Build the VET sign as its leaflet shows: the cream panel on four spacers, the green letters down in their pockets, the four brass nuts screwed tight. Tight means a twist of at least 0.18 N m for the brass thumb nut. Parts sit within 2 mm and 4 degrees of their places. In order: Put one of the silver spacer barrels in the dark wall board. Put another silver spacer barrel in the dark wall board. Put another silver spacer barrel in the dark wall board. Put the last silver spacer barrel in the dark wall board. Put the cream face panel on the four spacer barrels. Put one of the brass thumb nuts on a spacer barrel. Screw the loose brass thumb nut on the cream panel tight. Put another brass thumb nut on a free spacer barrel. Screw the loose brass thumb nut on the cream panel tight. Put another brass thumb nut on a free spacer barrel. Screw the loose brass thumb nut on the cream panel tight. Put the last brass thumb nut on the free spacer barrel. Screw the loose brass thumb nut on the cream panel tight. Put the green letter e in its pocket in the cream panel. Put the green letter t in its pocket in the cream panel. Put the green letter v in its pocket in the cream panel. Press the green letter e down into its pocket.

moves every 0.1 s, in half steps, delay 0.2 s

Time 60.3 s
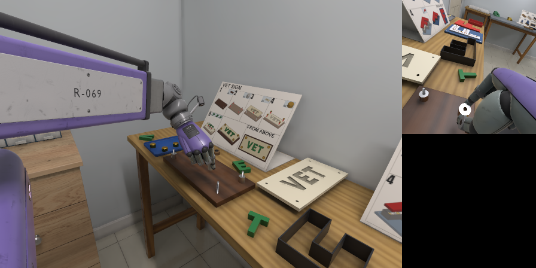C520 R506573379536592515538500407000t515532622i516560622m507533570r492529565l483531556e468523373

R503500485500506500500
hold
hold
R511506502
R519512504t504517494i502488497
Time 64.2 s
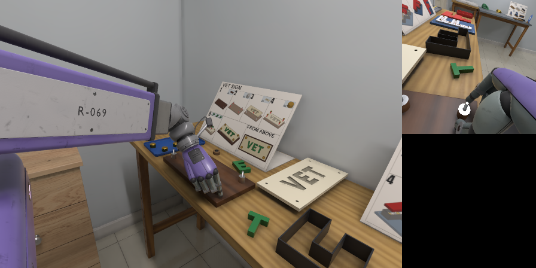C520 R509584376537592513533500406015t515524622i515571623m507537586r491531578l482532570e471532371

R493478495
hold
hold
hold
hold
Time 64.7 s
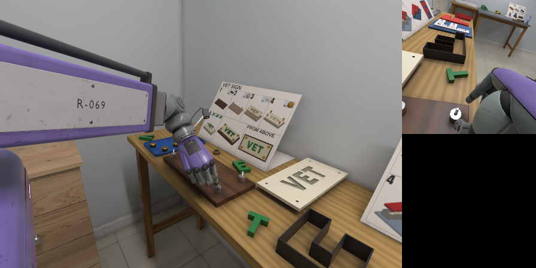C520 R508580375537592513533500406015t515524622i515571623m507537586r491531578l482532570e469528371

hold
Rt499497501i500505500m499502505r500500501
Rt499487502i502516499m498512519r499503513l499501506
Rt499475502i504526498m498532533r497521534l496511523
Rt500473500i505526496m498552531r496554541l491538534
Rt501478498i504518496m499556518r497566528l490562523
Rm500534506r499553509l491554508
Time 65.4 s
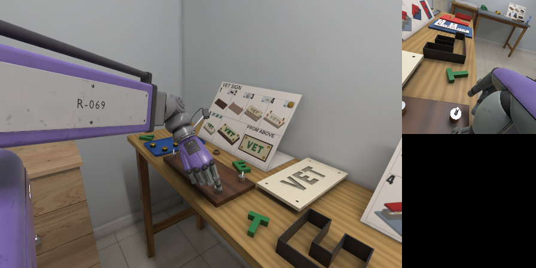C520 R508580375537592513533500406073t514499624i519598621m504576622r488564619l475553600e469528371

Rm500520499r501525498l498532497
Rr500511497l501512496
R504498499500498500500t500501500i500498501m500502499r500502499l502505498
R521496502496486503500t500502501i500499501m500499500r500500499
R542496506493472504500t500508501i500497501m500497500
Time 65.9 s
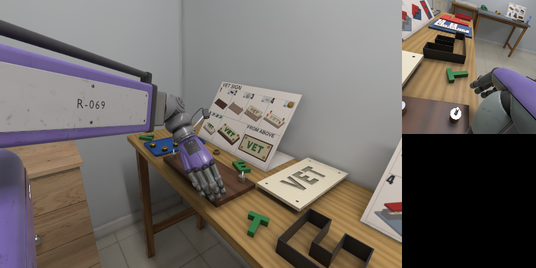C520 R508580375537592513533500406093t515491622i521603619m504604623r487604620l472599600e469528371

R564494514487450505500t500502500
R577496519482434504500t500504500i500497501
R582496522478422500500t500497499i501500500
R580496521477416496500t500498499
R572496522476416494500i500501500
